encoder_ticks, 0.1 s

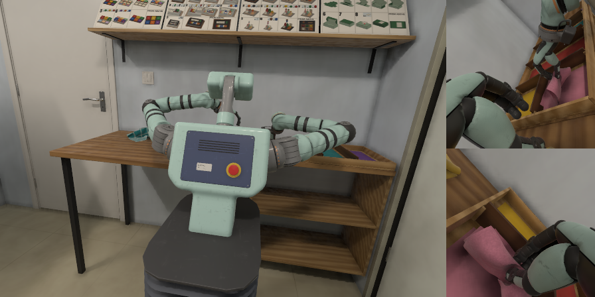R joints 105 87 -65 128 83 -87 99, 599 -219 863, 21 0 -98, 98 0 21, 0, tips 14 36 103, 17 48 105, 3 48 104. L joints 121 68 -61 122 99 -60 55, 522 -4 965, 19 -28 -94, -54 77 -34, 35, tips 13 -15 104, 18 -63 105, 3 -63 106. Torso joints 53. Base. Camera -645 -107 1158, 95 13 -27, 15 -99 6
3242,3039,1312,3502,2996,1062,3172,0,14,36,103,17,48,105,3,48,104,3422,2823,1350,3436,3171,1360,2676,35,13,-15,104,18,-63,105,3,-63,106,53,0,0,2048

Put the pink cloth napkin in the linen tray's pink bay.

3241,3040,1311,3504,2994,1061,3174,0,15,50,97,17,38,100,3,45,103,3422,2823,1350,3436,3171,1360,2676,35,13,-15,104,18,-63,105,3,-64,105,53,0,0,2048
